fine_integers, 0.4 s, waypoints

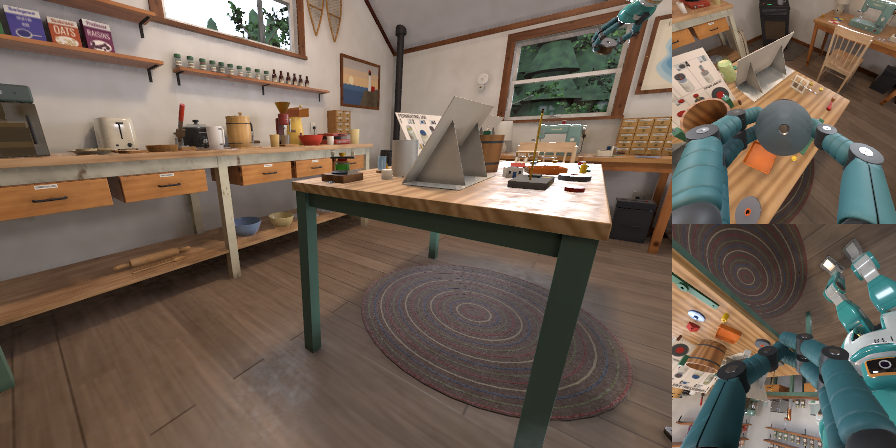R 483 -47 1062, -20 50 -84, -82 -56 -13, 0, tips 0 -4 145, 12 3 146, -12 3 146. L 532 364 1241, 80 21 -56, 26 -97 0, 45, tips 0 32 145, 12 -29 146, -12 -31 146. Base. Camera -845 938 936, 91 30 -29, 30 -95 -2
48292,-4740,106238,-24165,12184,5963,0,0,-351,14472,1151,338,14643,-1152,327,14650,53151,36377,124103,-26481,-3440,-14078,4495,0,3196,14515,1151,-2948,14612,-1152,-3069,14648,0,0,0

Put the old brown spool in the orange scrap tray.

48136,-4653,106316,-24168,12181,5936,0,0,-58,14349,1152,81,14513,-1152,109,14547,52945,36479,124161,-26474,-3450,-14101,3002,0,1955,14222,1151,-2101,14437,-1152,-2046,14449,2036,-1097,129
